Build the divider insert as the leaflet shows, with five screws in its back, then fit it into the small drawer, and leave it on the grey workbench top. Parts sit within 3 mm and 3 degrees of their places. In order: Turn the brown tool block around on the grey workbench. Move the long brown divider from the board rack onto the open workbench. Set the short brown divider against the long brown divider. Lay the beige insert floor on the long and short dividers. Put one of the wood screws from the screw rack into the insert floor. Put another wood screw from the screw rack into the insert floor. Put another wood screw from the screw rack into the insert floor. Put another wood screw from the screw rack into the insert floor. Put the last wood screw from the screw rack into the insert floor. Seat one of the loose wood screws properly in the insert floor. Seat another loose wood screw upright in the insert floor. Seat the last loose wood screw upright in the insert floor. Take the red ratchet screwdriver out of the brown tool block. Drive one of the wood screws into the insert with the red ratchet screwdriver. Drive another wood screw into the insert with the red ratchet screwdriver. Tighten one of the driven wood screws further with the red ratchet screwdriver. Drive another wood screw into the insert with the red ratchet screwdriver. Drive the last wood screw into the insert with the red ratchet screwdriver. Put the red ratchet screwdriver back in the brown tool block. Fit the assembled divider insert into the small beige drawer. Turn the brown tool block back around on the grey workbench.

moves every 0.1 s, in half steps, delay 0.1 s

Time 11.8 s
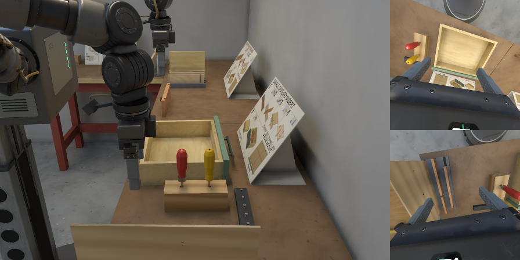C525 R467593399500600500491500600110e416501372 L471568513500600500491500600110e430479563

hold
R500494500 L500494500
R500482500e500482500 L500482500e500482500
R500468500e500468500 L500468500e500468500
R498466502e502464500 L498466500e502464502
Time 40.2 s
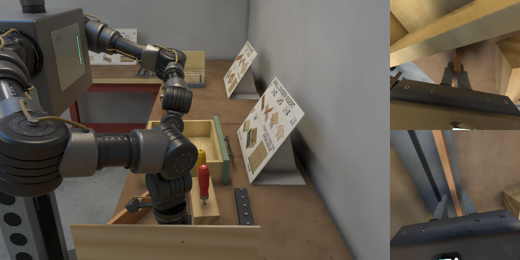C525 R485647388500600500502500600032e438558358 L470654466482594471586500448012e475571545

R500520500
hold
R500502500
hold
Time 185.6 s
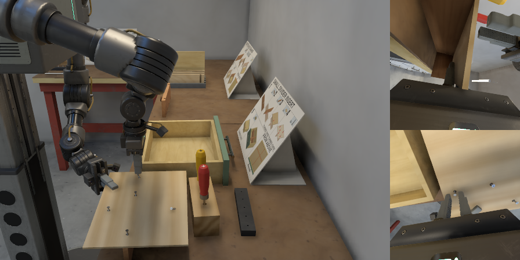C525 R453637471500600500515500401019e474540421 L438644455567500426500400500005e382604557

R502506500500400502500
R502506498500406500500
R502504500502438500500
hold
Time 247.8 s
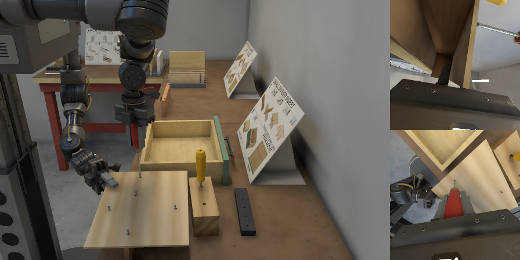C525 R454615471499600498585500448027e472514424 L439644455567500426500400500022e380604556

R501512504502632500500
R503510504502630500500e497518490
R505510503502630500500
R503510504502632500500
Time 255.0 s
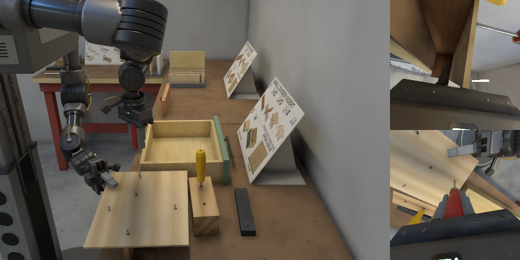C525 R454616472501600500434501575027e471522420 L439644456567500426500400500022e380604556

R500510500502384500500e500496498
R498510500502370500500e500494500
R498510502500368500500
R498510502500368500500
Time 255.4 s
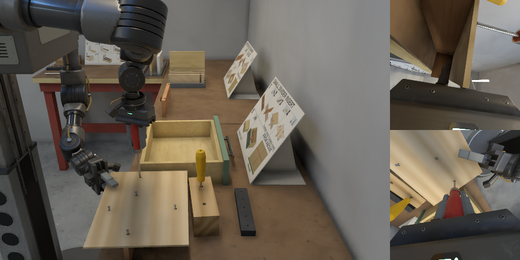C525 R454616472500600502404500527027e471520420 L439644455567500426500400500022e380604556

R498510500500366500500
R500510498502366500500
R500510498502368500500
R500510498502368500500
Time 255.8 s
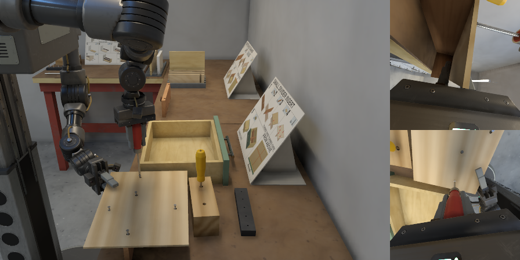C525 R454616472499600501419500442027e472518421 L439644455567500426500400500022e380604556

R502510498502368498500
R502510500502368500500
R502510500502368500500
R502510500502366500500e502492512
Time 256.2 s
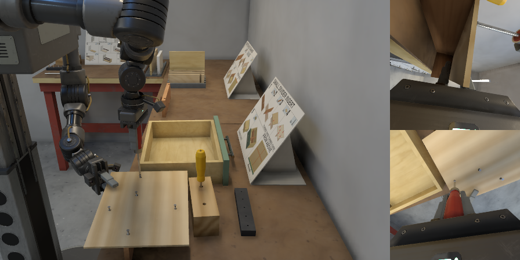C525 R453616472498600500494500400027e472517422 L439644455567500426500400500022e380604556

R502510500502366500500e502492512
R504510499502368500500e501492510
R504510499502368500500e501490510
R504510499502366500500
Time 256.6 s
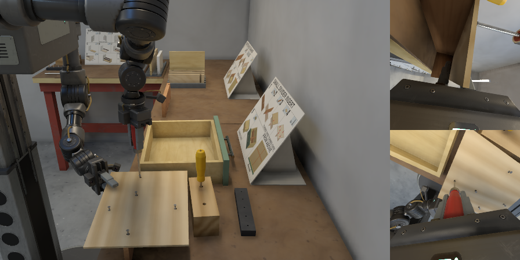C525 R454616471499600498574500433027e473514425 L439644455567500426500400500022e380604556

R504510501502366500500
R502510502502366500500
R503510504502366500500
R503510504502368502500e501492506
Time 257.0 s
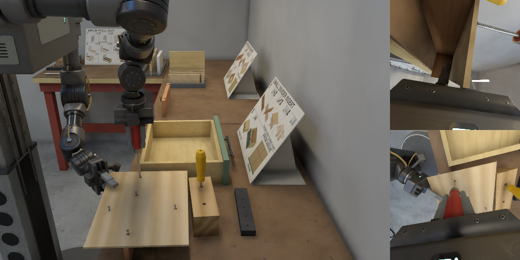C525 R454616471500600498599500517027e473511427 L439644455567500426500400500022e380604556

R503512504502368502500e501490508
R503512504502368502500
R503512504502366500500
R503512504502384500500
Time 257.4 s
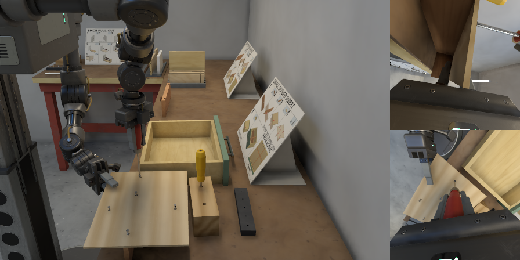C525 R454616472502600499549500587027e473508429 L439644455567500426500400500022e380605556

R502512502502468500500
R502512500502560502500
R502512500502616500500e499520494
R500512500502628500500e499520494
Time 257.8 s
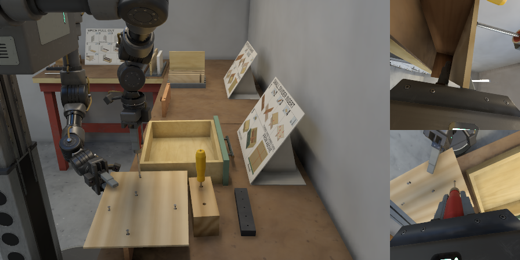C525 R454616472502600499524501597027e473508429 L439644455567500426500400500022e380605556

R500512500502630500500e498526488
R498514500502630500500e500526486
R498514500504632499500e498528482
R498514500504632499500e498526482
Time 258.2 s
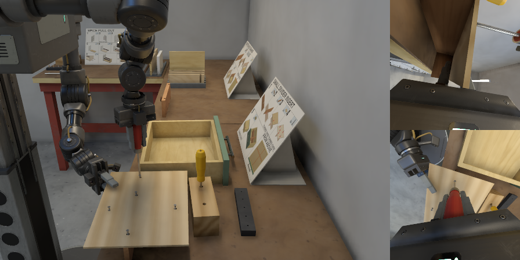C525 R454616472500600498590501543027e473510428 L439644455567500426500400500022e380604556

R500514500502632500500
R500514502502630500500
R500514502502632500500
R498514502502632500500e496524488
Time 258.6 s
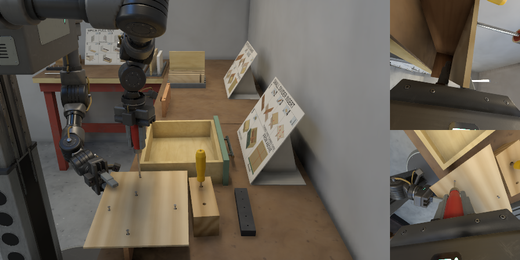C525 R454616471499600498590500457027e473513425 L439644455567500426500400500022e380605556

R501514504502632500500
R501514504502632500500
R501514504502632500500
R501514504502632500500
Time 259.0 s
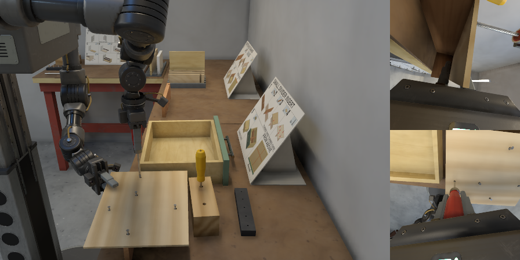C525 R453616472498600499523500403027e472516423 L438644455567500426500400500022e380604556

R503514504502632500500e496522488
R503514504502632500500
R504516501502632500500
R504516501502632500500e497518492
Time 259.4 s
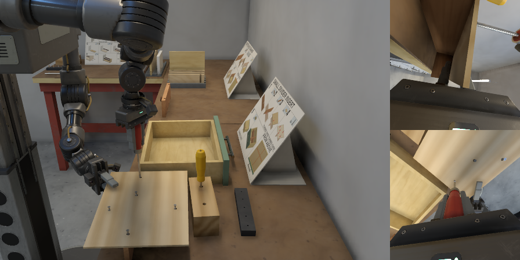C525 R453616472499600500438500421027e472519421 L439644455567500426500400500022e380604556

R504516499502632500500e497512496
R504516499502632500500e497518492
R506516499502632500500e495526491
R506516497502632500500e495526491
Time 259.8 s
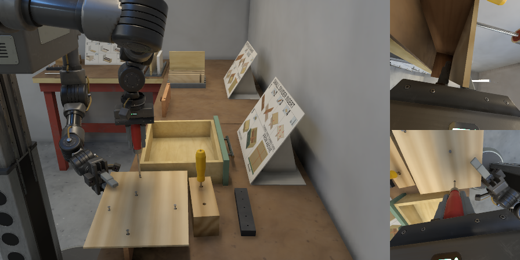C525 R454616472500600501400500499027e471520420 L438644455567500426500400500022e380604556

R504516497502632500500e495526493
R504514497502624500500e495524493
R504514499502582500500e497516496
Re497512496
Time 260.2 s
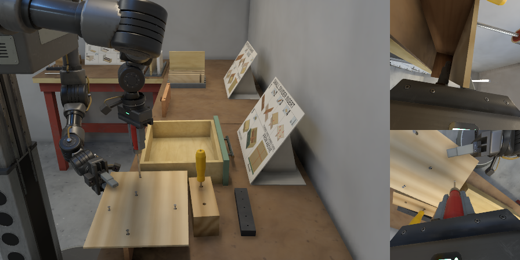C525 R454616472501600501436501576027e471523420 L438644455567500426500400500022e380604556

hold
R502514500502502500500
hold
R502514500502474500500
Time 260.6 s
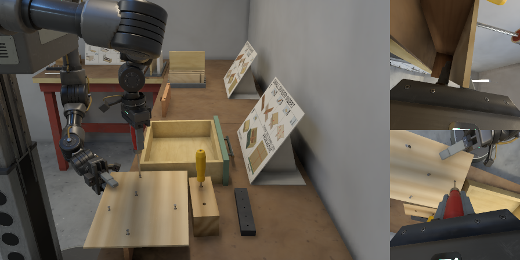C525 R454616472501600500448500585027e471523420 L438644455567500426500400500022e380604556

R502512502502426500500
R502512502502388500500
R500512502500372500500e501498506
R500512500500368500500e503492506
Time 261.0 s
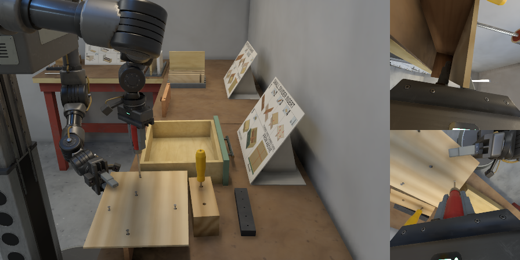C525 R454616472501600501418500557027e471522419 L439644455567500426500400500022e380604556

R498510500500368500500e503490508
R498510498502368500500e501492506
R498510498502366498500
R498510498502366500500
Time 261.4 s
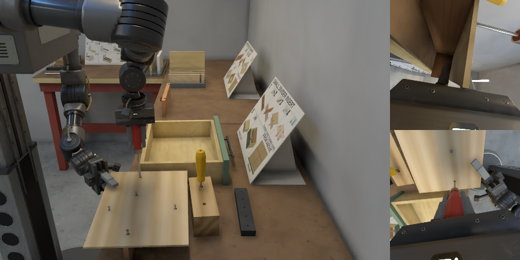C525 R454616472499600501404500472027e472519421 L439644455567500426500400500022e380604556

R500510498500366500500
R500510498500368500500e502492514
R502510498500368500500e502492514
R502510500502368500500e502488514
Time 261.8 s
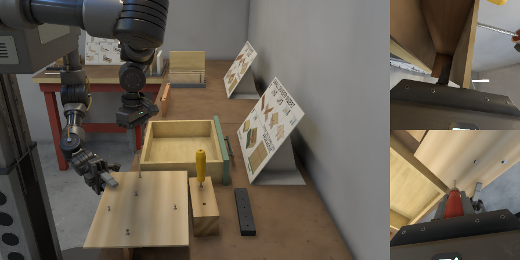C525 R453616472498600500462500407027e472517422 L439644455567500426500400500022e380604556

R502508500502368500500
R504508499502368500500
R504508499502366500500
R504508499502366500500
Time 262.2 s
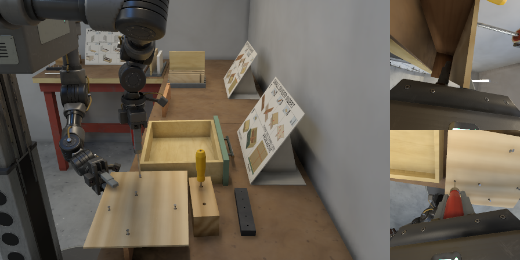C525 R453616472499600499548500412027e473513425 L439644455567500426500400500022e380604556

R504508501502366498500e503490510
R504508501502370500500e501490510
R504510501502368500500e501488510
R504510501502366500500
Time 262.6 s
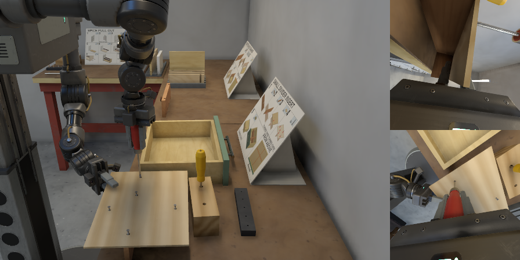C525 R454616471500600498598500483027e473511427 L439644455567500426500400500022e380604556

R504510501502368500500e501508494
R503510504502366500500e500518488
R503512504502368500500
R503512504502366500500
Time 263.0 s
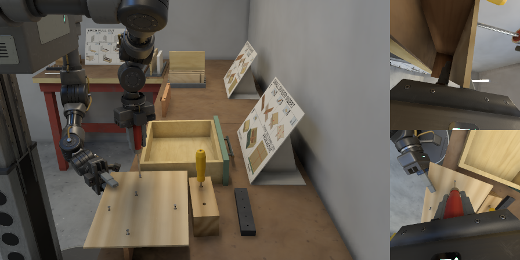C525 R454616472501600498575500566027e473510428 L439644455567500426500400500022e380604556

R501512504502366500500
R500514502502422500500
R500514500502516502500
R502516500502592502500
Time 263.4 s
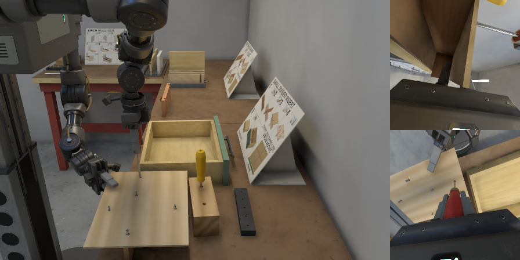C525 R454616472502600499506500600027e473509428 L438644455567500426500400500022e380604556

R502516498502624502500e498526488
R500516498502630500500e501522490
R500514500502634500500e499524490
R500514500502632500500e497528490
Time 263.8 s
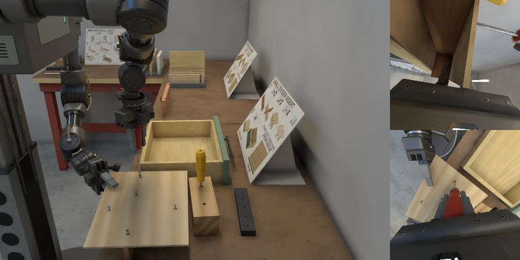C525 R454616472501600499571500571027e473511427 L438644455567500426500400500022e380604556

R500514500502634500500e498526486
R500514500502634500500e496530486
R498514502502632500500e498528484
R498516502502632500500e496530486
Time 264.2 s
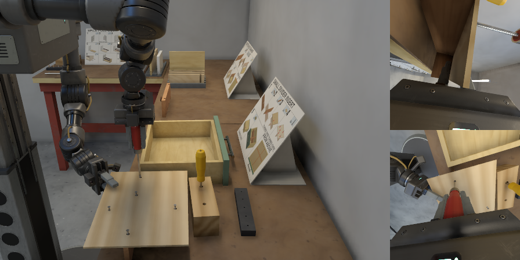C525 R454616472500600498599500489027e473514425 L439644455567500426500400500022e380604556

R500516502502632500500e496526486
R500516502502632500500
R500516502502632500500
R503516504502632500500
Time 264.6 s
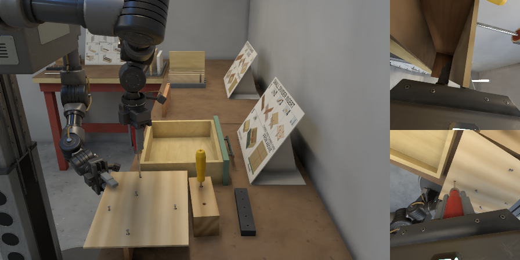C525 R454616472499600499554499416027e472517423 L438644455567500426500400500022e380604556

R503516504502634500500e494528489
R503516504502632500500e497516492
R503516504502632500500e497514494
R503516504502632500500e497520490
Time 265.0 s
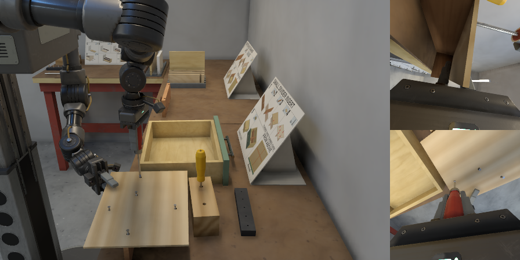C525 R454616472499600500468499405027e472519421 L438644455567500426500400500022e380604556

R503516504502632500500e495528491
R504516501502634500500e494528487
R504516501504630499500e494524487
R504516501504634499500
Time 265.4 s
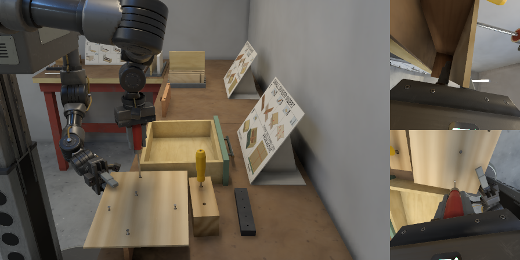C525 R454616473499600500403500476027e471522420 L438644455567500426500400500022e380604556

R502516502502634500500
R504516501502632500500
R504516501504632499500
R502516500504580499500
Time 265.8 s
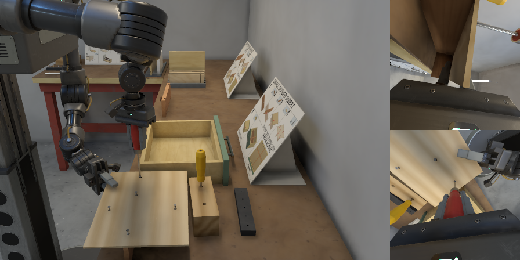C525 R454617473501600500414501551027e471524420 L439644455567500426500400500022e380604556

R500514502504484499500
R500514502504408499500
R498514502502374500500
R498514502502368500500
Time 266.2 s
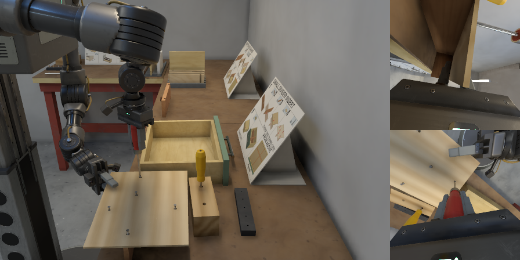C525 R454617472501600501412500548027e470525419 L438644455567500426500400500022e381604556

R500514500502368500500
R500512500502368502500e500496500
R498512500502368500500e501494508
R498512500502368500500e501494510
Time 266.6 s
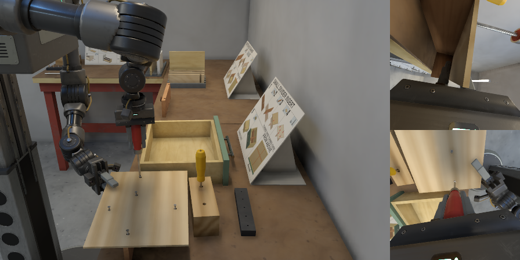C525 R454617472499600501404500472027e471523419 L438644455567500426500400500022e380604556

R498512500502368500500e501496508
R500512498500368500500e501498508
R500514498502366500500e501498506
R500514498502368500500e501496506
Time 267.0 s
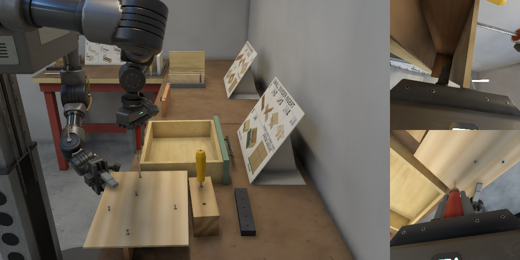C525 R453617472499600500462499408027e471520421 L439644455567500426500400500022e380604556

R502512498502368500500e501492508
R502512498500368500500
R504512499500366502500
R504514499500368502500
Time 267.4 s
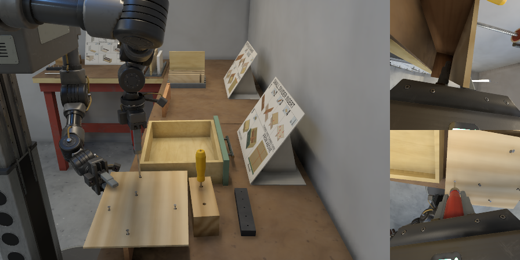C525 R453617472500600499558499418027e472517423 L439644455567500426500400500022e381604556

R504514497502368500500
R504512497502368500500e501492508
R504512499502366500500
R504512501500366500500
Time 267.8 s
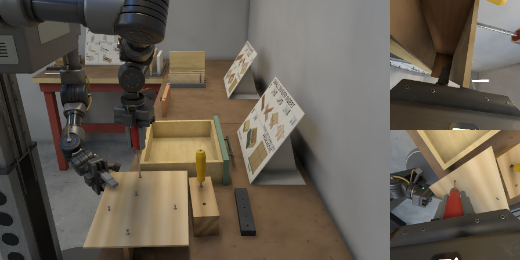C525 R454617471500600499598499482027e472515424 L438644455567500426500400500022e381604556

R504512501500368500500
R502514502500368500500e501498508
R502516502502368500500e499496508
R502516502502368500500
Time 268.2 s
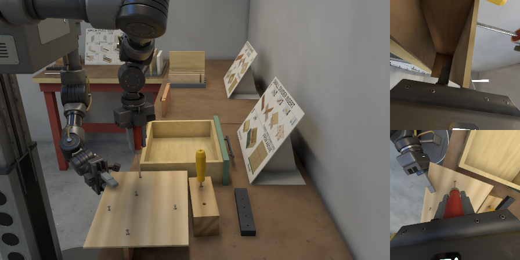C525 R454617472501600499575500566027e473512426 L439644455567500426500400500022e381604556

R500518502500366502500
R500518502500396500500
R500518502500442502500
R502518500502480502500
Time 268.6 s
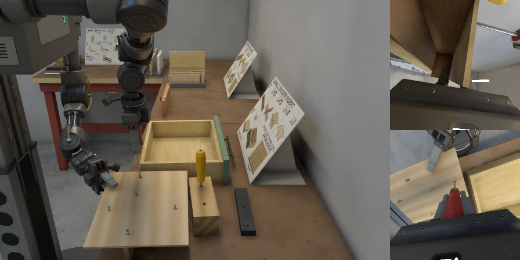C525 R454617472502600500500500600027e473510428 L438644455567500426500400500022e381605556

hold
hold
R500516498502550500500
R500516498500598502500e501522492
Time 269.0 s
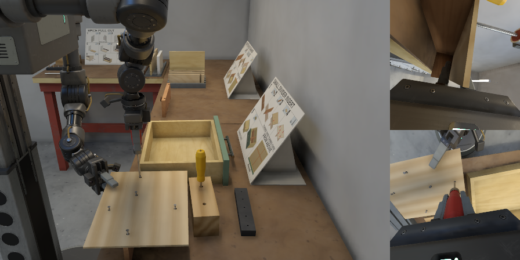C525 R454617472502600500492500600027e473509427 L438644455567500426500400500022e381605556

R500516498500628502500e501522492
R500518498502632502500e499524490
R500518498502632500500
R500518500502632500500
